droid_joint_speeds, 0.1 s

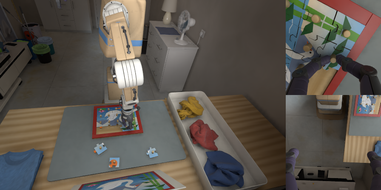R joints 164 -19 -132 72 7 83 147, 279 54 616, 0 0 -100, 0 100 0, 126, tips 0 -74 146, 0 74 147. L joints -18 79 -79 110 10 -30 21, -16 445 43, 1 -1 -100, -47 88 -1, 7, tips 0 12 146, 0 -12 146. Torso joints 670. Base. Camera 59 970 805, -21 -71 -68, -98 19 10

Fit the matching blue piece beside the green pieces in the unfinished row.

[0.00, 0.00, 0.00, 0.00, 0.00, 0.00, 0.00, 0.00, 0.000, 0.000, 0.000, 0.000, 0.000, 0.000, 0.00, 0.00, 0.00, 0.00, 0.00, 0.00, 0.00, 0.95, 0.000, 0.084, 0.033, 0.000, -0.122, 0.050, 0.000, 0.000, 0.000, 0.00]
